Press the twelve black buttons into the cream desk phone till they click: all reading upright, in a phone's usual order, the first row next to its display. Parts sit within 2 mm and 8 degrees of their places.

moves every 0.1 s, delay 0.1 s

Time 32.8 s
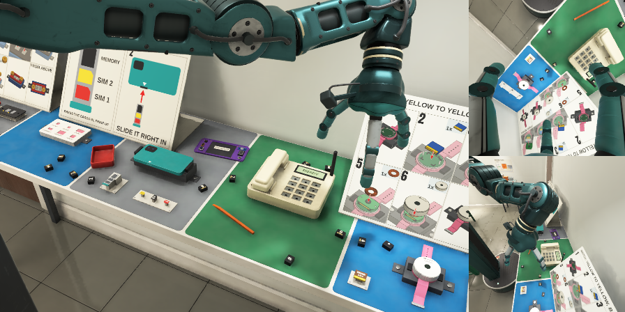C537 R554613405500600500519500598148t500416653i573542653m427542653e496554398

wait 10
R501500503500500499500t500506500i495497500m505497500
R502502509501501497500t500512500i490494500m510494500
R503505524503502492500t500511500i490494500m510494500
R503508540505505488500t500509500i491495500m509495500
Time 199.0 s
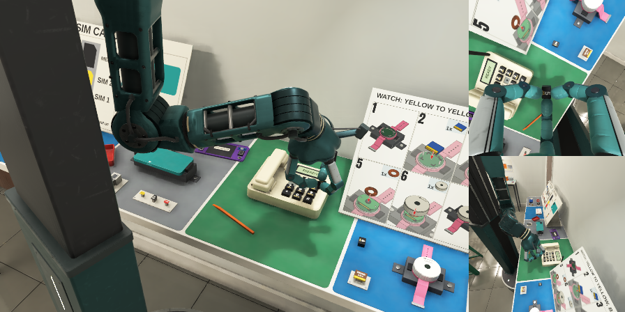C537 R541646414521598500451511414013t500483637i514508637m491505635e456604413

R502531494t500505496i495494495m499499501
R501536499i495494495m499499501
R500537500t500506496i494493494m499499500
R500537500500500499500t500507495i493493494m500499500
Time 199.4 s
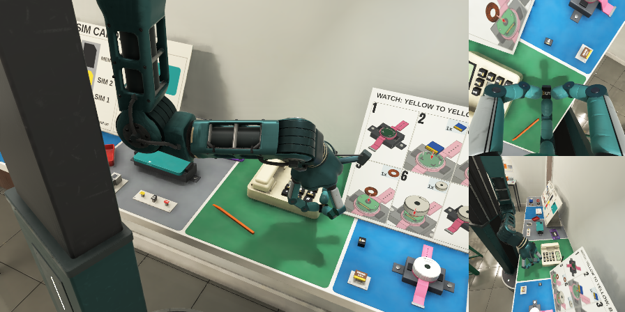C537 R542658410520598500451510413013t500483637i514508637m491505636e458604413

R500537499t500508495i493492493m500498499
R500534499i492492493m501498499
R500530500t500507495i493492493m501498499
R500522500i493492493m500498499
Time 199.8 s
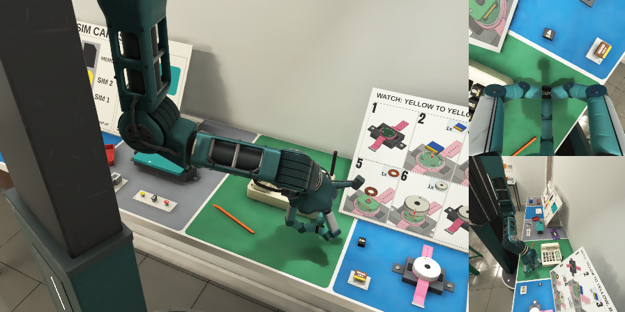C537 R542674410521598500451511413013t500483637i514508637m491505636e459604413

R500513499i493492493m500498499
R500506499i494493494m499499500
Rt500505496i495494495m499499500
Ri495494495m499499500
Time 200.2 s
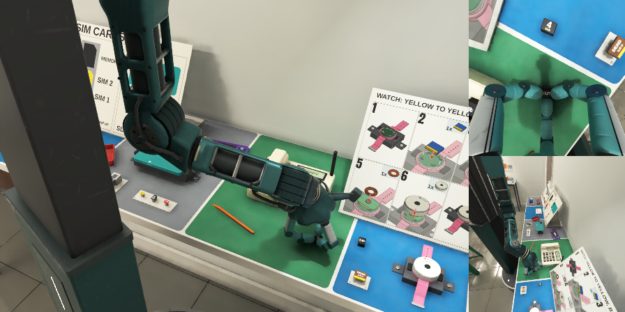C537 R542680410521598500452511413013t500483637i514508637m491505636e461604412

Rt500506496i494494495m499499500
Rt500505498i495495497m502499498
Rt500504498i496496497
R500502500i496496497m501499499
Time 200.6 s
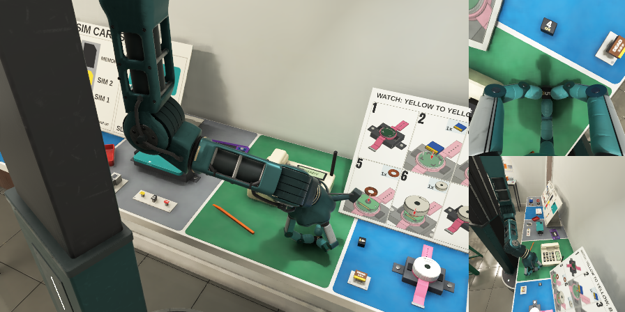C537 R542680410521598500451511413013t500483636i514508636m490506635e461604412

R500503500i496496497
R500504500t500505497i495495496
R500503500i495495496m502499499
R500503500i494495496
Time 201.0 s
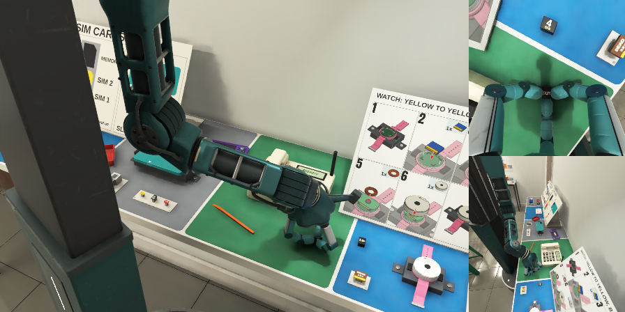C537 R542681410521598500451511413013t500483637i514508637m491505635e461604412

R500500500t500506496i494494495m503498498
Ri494494495
Ri494494495
Ri494494495
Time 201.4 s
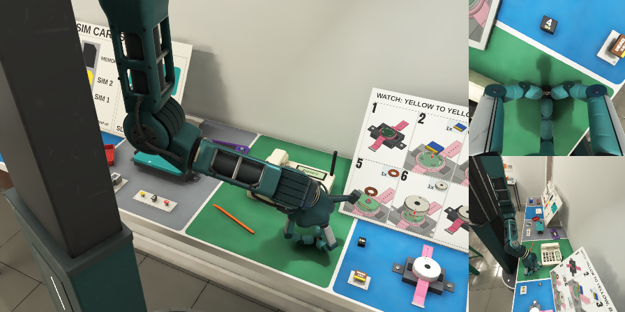C537 R542681410521598500452511413013t500483637i514508637m491505635e461604412

Ri494494495
Ri494494495
Rt500503498i497497498m501499499
Rt500500499i499500500m501500500
R500499500t500499500i501500500m499501500
Rt500498500i502501500m498501500
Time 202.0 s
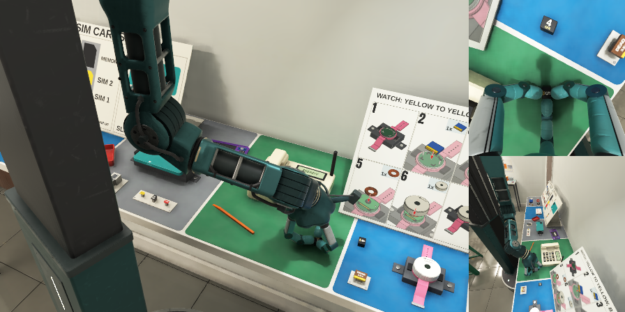C537 R542681410521598500451511413013t500483636i514508637m491505635e461604412

Rt500497500i503502500m497502500
Rt500497500i503502500m493504501
hold
Rm495503501
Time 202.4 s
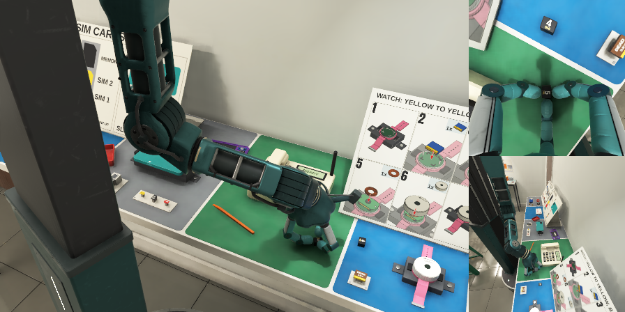C537 R542681410521598500451511413019t500480636i517510637m488507635e461604412

hold
hold
R500498500
R500495500500499500500
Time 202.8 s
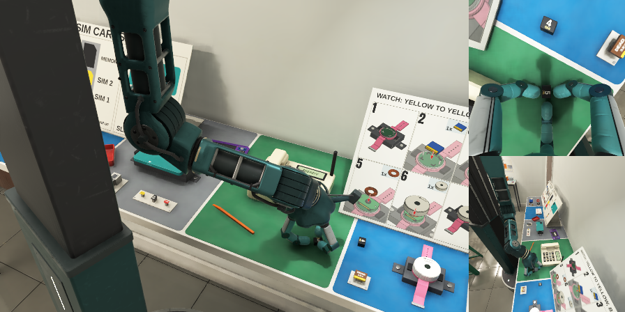C537 R542681410521598500451511413024t500479636i518510637m483510636e461604412

R500491500499495501500
R500487499498490503500
R501488499497482505500t500496500i504502499m496502500
R502494500495473507500
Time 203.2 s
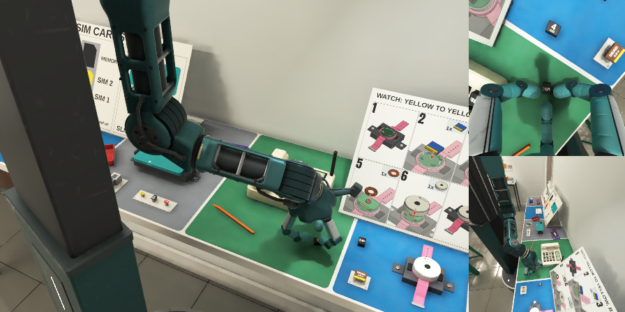C537 R541677410519598500460508408024t500479636i518510637m483510636e462604412

R503498500495466508500i503502500
R503500500496462509500
R502500500497464509500
R501499500498470508500
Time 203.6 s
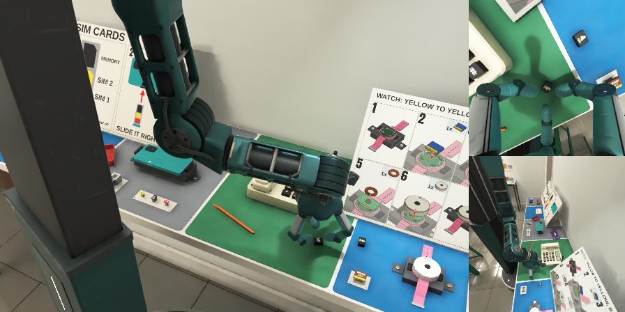C537 R542676410508600500508499400032t500475636i521512636m479512636e475603408

R501499500500480506500
R500500501500489504500
R500500501500495502500
hold
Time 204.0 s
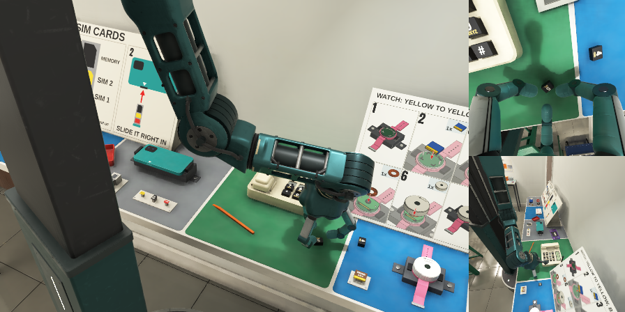C537 R542676410500600500534500406033t500475636i521512637m479512636e485601407

hold
R500500500500500500500
hold
R500501500500499500500
R501503500500497500500
R501504500500494500500
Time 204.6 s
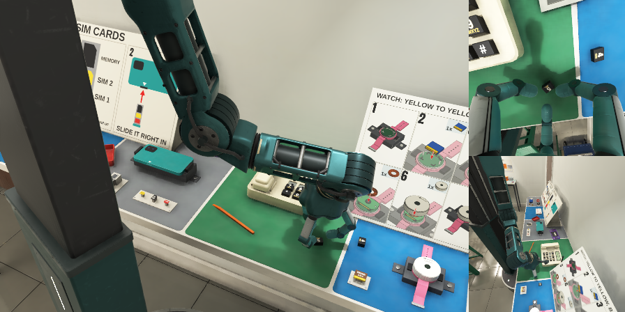C537 R542676410500600500536500407033t500475636i521512637m479512636e486601407

R502505500500491500500
R502505500500491500500
R502505501500492500500
R501505500500495500500
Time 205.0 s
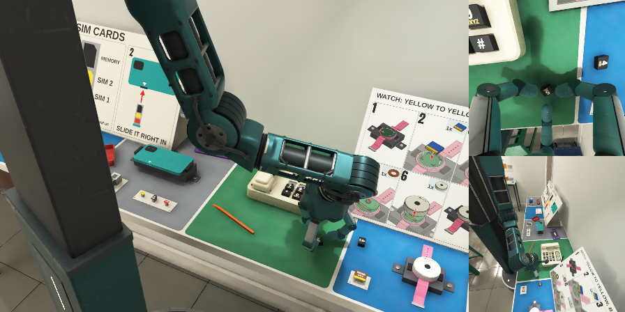C537 R543678410500600500546500411033t500475636i521512637m479512636e489600406

R500505500
R500504500
hold
R500501501
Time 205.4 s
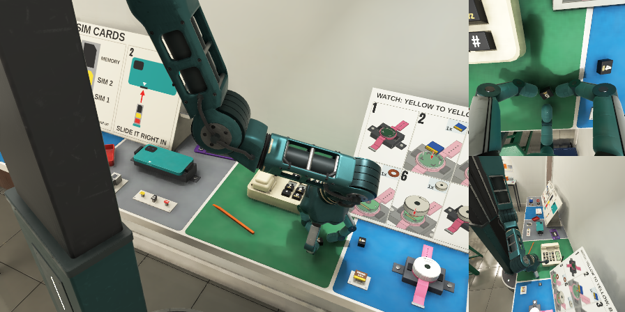C537 R543680410500600500549500413033t500475636i521512637m479512636e491600406

hold
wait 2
Rt500506500i496497500m504498500
hold
Ri496497500m504498500
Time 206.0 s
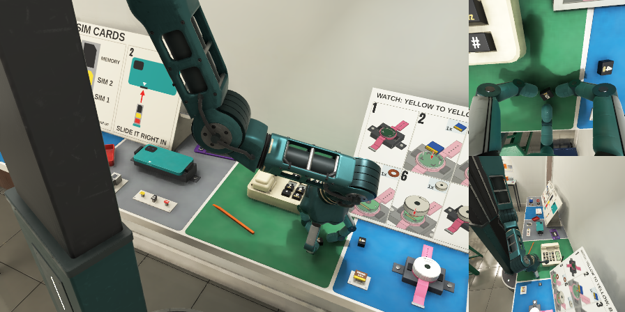C537 R543681410500600500549500413031t500476636i521512637m480512636e491600406

Rt500504500i495497500m504498500
Rm504498500
Rt500503500i495497500m504498500
Rt500504500i495497500m504498500
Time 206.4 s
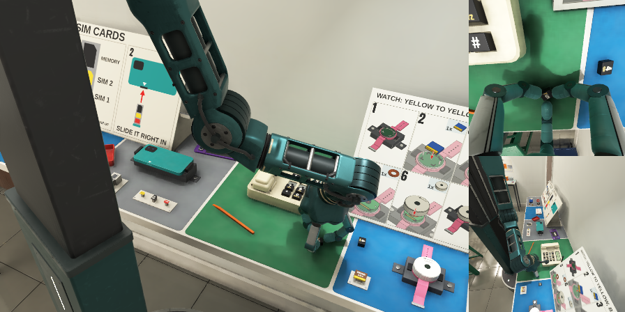C537 R543681410500600500549500413019t500482636i515509637m484509636e491600406

Rt500499500i495497500m500500501
Rt500501499i498499499m502499499
R500501500t500503497i496498496m505497496
Rt500505496i495497494m508496494
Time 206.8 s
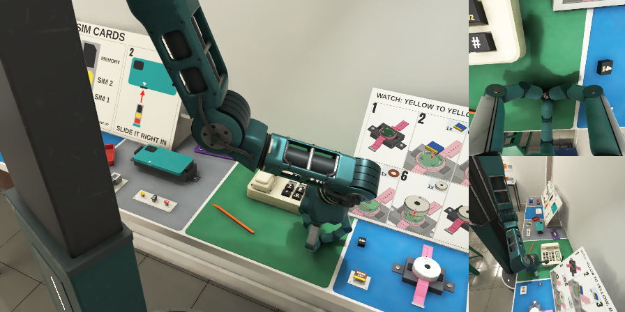C537 R543680410500600500549500413014t500483637i511506637m485508637e491600406

Rt500504497i496498496m506497495
Rt500504498m506497496
R500498500500499499500
R500495500500499498500
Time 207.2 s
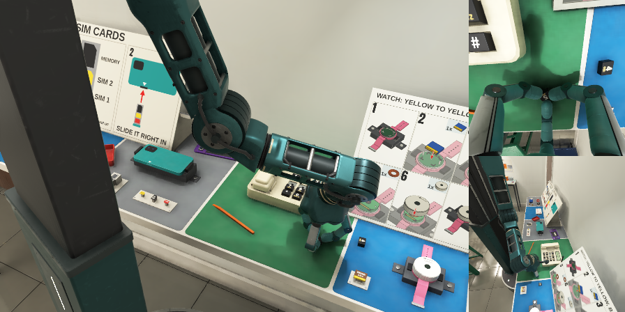C537 R543681410500600500549500413014t500483636i511506636m485508637e491599406

R499488501499497496500
R498476503499493492500
R497470507499486487500t500505497i497498498m507496495
R495472512498476483500
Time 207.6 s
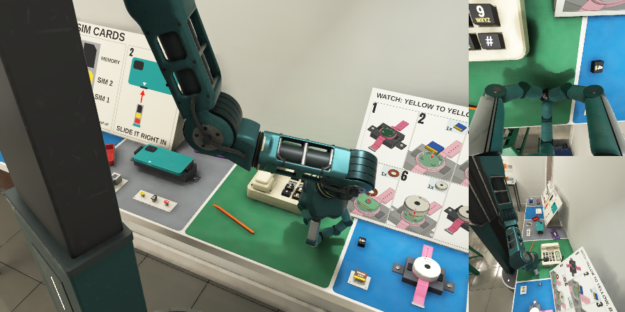C537 R543675411506600500553496416014t500483637i510506635m486508637e486601407

R495479517495467481500t500506496i496498498m508495495
R495489520492460482500m508495494
R496497522490458485500
R496500522488458488500
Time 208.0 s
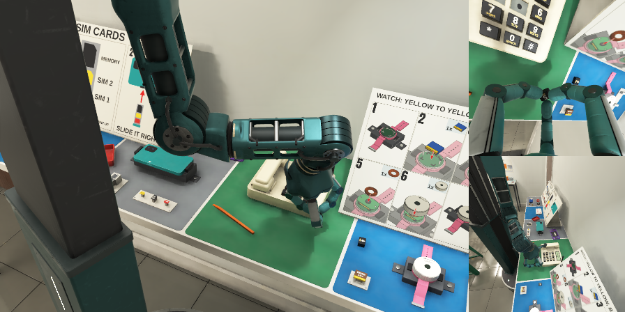C537 R542666417531595502581475447014t500483637i510506635m486508637e473604411

R497501522487459490500
R497501522487459493500
R498501523486458495500
R499500522485458498500
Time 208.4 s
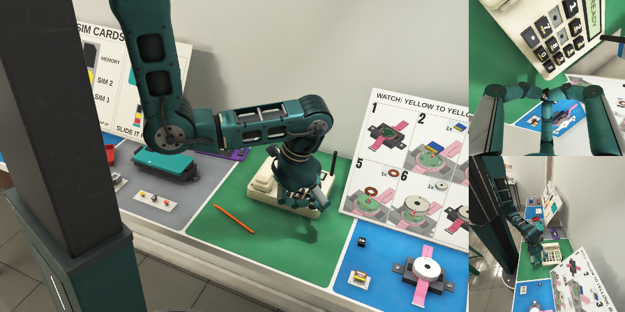C537 R541666426542590508590457507014t500483637i510506635m486508637e468604412

R498500522484459501500
R498499522484459504500
R498499522484458507500
R498499522484457510500
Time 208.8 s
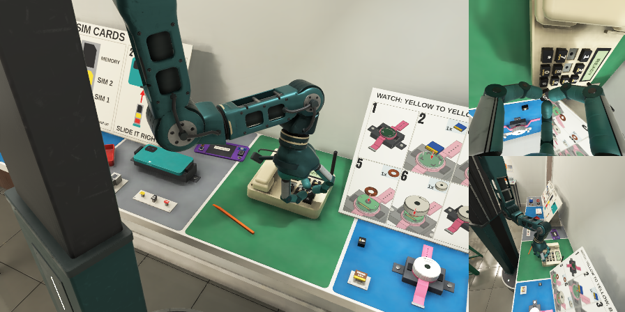C537 R540666436536593511568466565014t500483637i510506635m486508637e471604415

R498500522485458512500
R499501521487461514500
R499502518490467514500
R499504513493475511500
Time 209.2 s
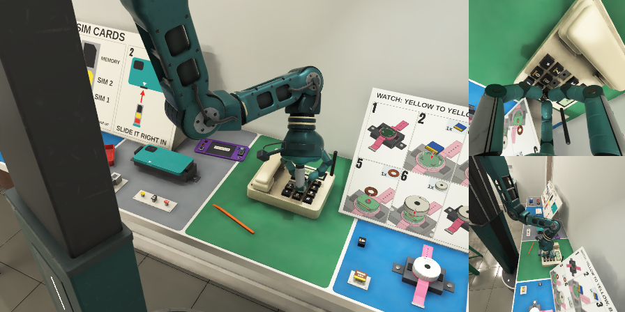C537 R539666445514599506521491597014t500483637i510506635m486508637e480602422

R499506508495484508500
R500506503498492504500t500505496i499500500m506496495
R500503501
R499501500500500500500
